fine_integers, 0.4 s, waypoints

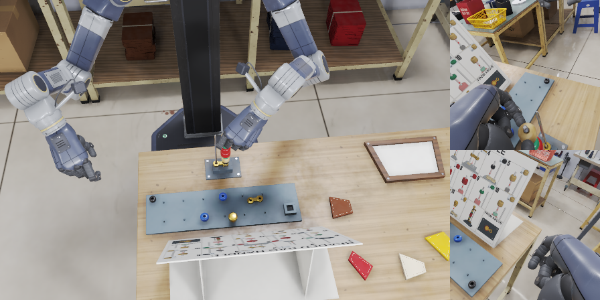R 528 -270 203, -9 33 -94, 97 26 0, 28, tips 16 17 107, 16 76 108, 6 44 74, -10 40 66, -22 39 59. L 446 54 156, -25 -30 -92, -77 64 0, 9, tips 18 -30 107, 18 -63 108, 6 -45 65, -10 -42 58, -22 -41 52. Base. Camera 1102 -10 1101, -55 5 -83, 9 100 0
52843,-27004,20343,-17292,-22599,-3081,2752,1608,1741,10652,1627,7629,10756,632,4358,7409,-988,3999,6577,-2159,3921,5941,44550,5390,15602,11675,-25072,2426,940,1753,-2954,10655,1778,-6306,10799,621,-4482,6478,-991,-4192,5759,-2183,-4122,5242,0,0,0

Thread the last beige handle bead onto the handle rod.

52840,-27058,20375,-17091,-22631,-3132,2756,1624,1728,10660,1596,7685,10734,634,4375,7373,-991,3990,6577,-2162,3922,5928,44550,5390,13602,11777,-25099,2371,976,1755,-2855,10659,1764,-6407,10810,622,-4458,6539,-1000,-4125,5813,-2134,-4047,5245,-33,-5,0
